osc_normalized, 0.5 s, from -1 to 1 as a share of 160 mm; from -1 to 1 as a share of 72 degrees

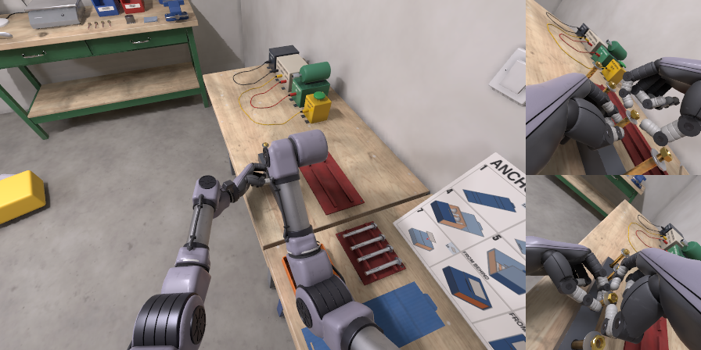R 659 -194 898, 0 -1 -100, 100 4 0, 11, tips 15 28 108, 23 65 109, 5 43 74, -11 40 66, -27 38 59. L 662 -183 871, -24 -96 -16, -97 25 0, 4, tips 15 -37 124, 21 -56 125, 5 -56 125, -12 -43 56, -28 -41 51. Base. Head -16 52. Camera 233 -20 1457, 60 -17 -78, -27 -96 0

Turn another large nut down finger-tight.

[0.016, 0.013, -0.001, 0.000, -0.002, 0.789, 0.76, 0.000, 0.000, 0.000, 0.000, 0.000, 0.000, 0.000, 0.000, 0.000, 0.000, 0.000, 0.000, 0.000, 0.000, 0.000, 0.000, 0.000, 0.000, 0.000, 0.000, 0.000, 1.00, 0.000, 0.000, 0.000, 0.000, 0.000, 0.000, 0.000, 0.000, 0.000, 0.000, 0.000, 0.000, 0.000, 0.000, 0.000, 0.000, 0.000, 0.000, 0.000, 0.000]
